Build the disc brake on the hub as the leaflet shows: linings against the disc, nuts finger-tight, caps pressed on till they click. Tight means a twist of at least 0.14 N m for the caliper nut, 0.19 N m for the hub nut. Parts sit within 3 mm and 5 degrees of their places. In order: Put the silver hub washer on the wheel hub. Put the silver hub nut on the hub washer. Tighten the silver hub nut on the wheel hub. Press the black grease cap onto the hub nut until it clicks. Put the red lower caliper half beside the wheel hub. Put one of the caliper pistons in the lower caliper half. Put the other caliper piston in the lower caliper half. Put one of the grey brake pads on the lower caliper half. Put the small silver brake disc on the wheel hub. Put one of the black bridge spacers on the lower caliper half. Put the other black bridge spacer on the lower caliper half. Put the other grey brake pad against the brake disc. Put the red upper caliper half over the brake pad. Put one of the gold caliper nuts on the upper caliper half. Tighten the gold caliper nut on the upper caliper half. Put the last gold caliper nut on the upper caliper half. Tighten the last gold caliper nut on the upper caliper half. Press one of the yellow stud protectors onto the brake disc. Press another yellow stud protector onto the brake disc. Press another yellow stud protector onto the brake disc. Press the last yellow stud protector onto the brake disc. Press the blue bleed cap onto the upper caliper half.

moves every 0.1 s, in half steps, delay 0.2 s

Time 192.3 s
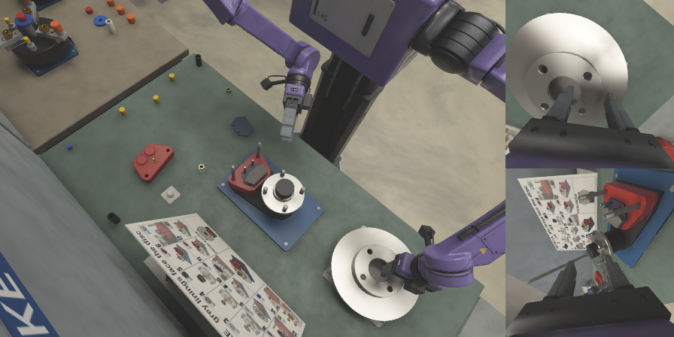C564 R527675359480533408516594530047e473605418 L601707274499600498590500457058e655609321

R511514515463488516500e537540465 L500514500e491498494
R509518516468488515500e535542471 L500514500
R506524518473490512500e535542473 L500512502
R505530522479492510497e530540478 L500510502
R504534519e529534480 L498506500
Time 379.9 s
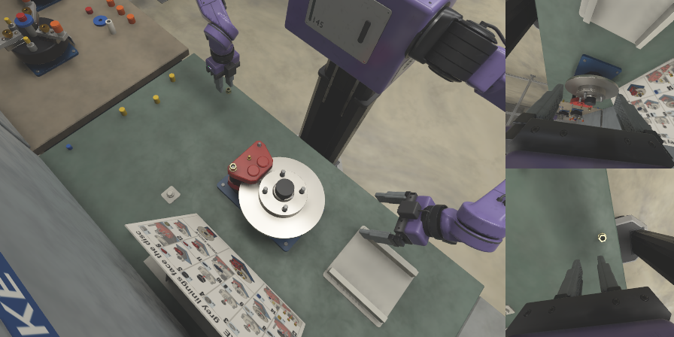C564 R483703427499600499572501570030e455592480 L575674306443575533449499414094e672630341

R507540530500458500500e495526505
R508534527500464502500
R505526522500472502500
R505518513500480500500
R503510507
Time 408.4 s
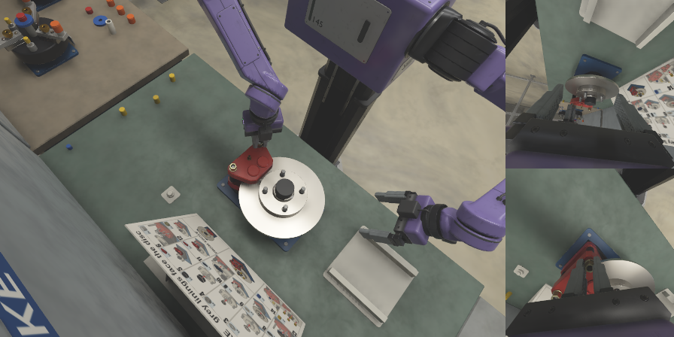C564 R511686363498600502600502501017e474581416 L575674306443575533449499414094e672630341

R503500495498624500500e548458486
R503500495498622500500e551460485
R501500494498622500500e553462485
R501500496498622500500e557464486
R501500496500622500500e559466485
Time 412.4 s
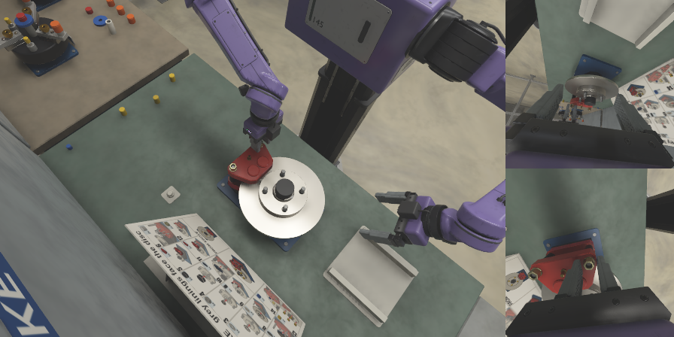C564 R511687361499600500558501582030e467591418 L575674305443575533449499414094e672630341

R500502502500370500500e481540510
R500502500500370500500e483540511
R500502500500372500500e486538509
R500500500500372500500e486538509
R500498500500372500500e488536509
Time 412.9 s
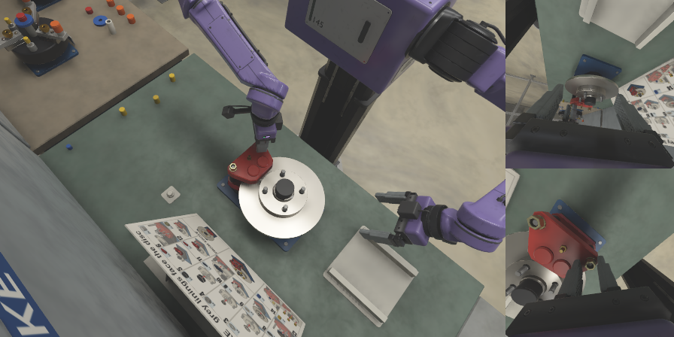C564 R511687360499600499468501595030e463600420 L575674305443575533449499414094e672630341

R500500500498370500500e488536509
R498500500498370500500e490536510
R500500500500382500500e492532508
R500500500500402500500e495528505
R498500500500432500500
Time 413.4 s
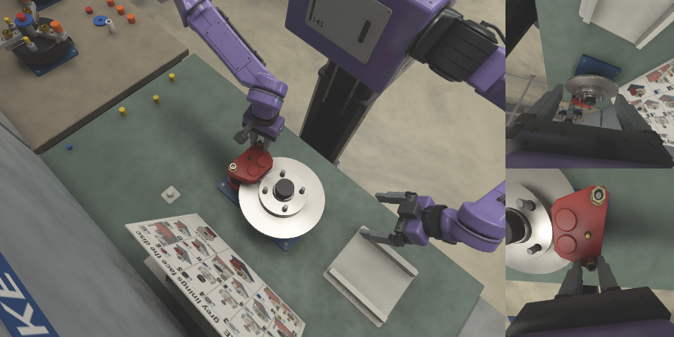C564 R511687359501600498405502532030e461607422 L575674305443575533449499414094e672630341

R498500500500462500500
hold
hold
R500500500500500500494
hold
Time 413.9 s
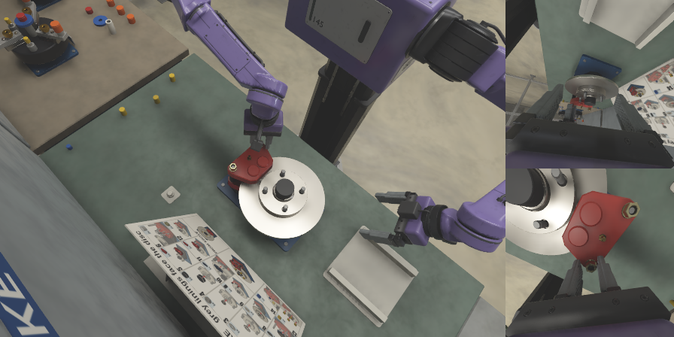C564 R512687359501600499400501502030e461610423 L575674305443575533449499414094e672630341

R500500500500500500494
hold
R502500500500500500494
hold
hold
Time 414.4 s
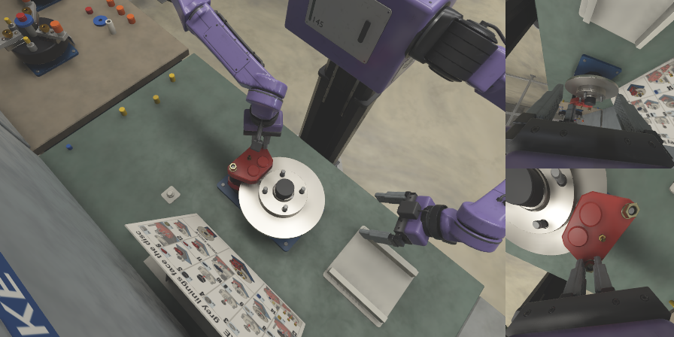C564 R511687359501600499400501502017e461609423 L575674305443575533449499414094e672630341

hold
R504500501500512500494
R504500501500530500500
R504500501500556500500e503486497
R506500501500584500500e503480495
R506500501500606500500e505474495
R506500501498616500500e508468494
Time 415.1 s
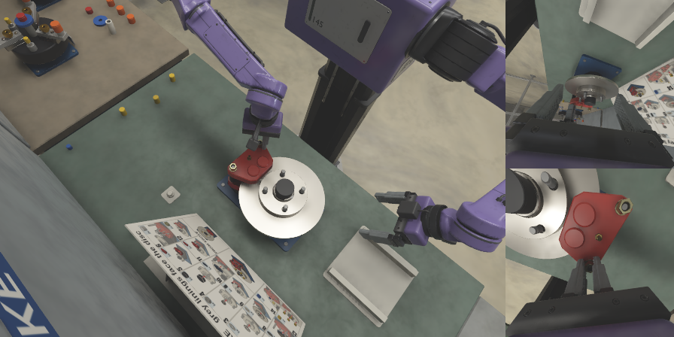C564 R511687359501600499402501521016e461607422 L575674305443575533449499414094e672630341

R506500501498620500500e508468492
R506500501500622500500e510466492
R506500499500622498500e512466491
R506500499500622498500e512466491
R508500500500622498500e515464489
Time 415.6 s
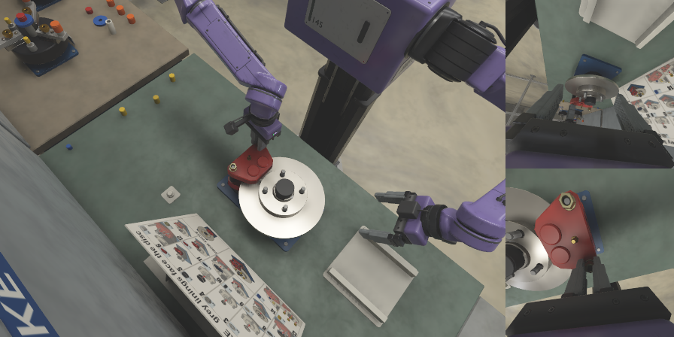C564 R510687360499600498450501587016e463601421 L575674306443575533449499414094e672630341

R508500500500622500500e517464489
R509500498500612500500e517468489
R507500497498592500500
R507500495498566500500
R507500495
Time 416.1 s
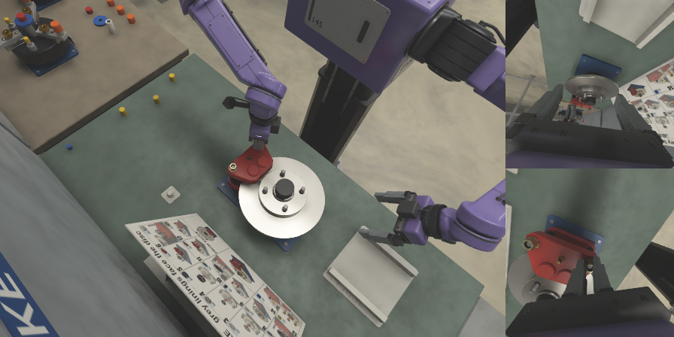C564 R510687362498600499531501595016e466594419 L575674306443575533449499414094e672630341

hold
R507500495498506498500
hold
hold
R507500495498514498500
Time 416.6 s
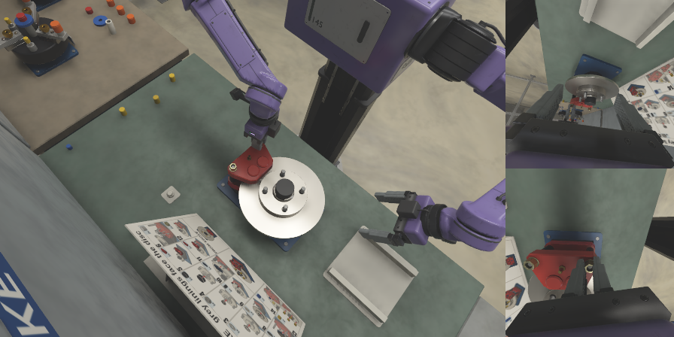C564 R510687362498600500551501586016e467592419 L575674306443575533449499414094e672630341

R507500495498532500500
R508500494498556500500e510486494
R508500494498574500500
R508500494498584500500
R508500494498586500500
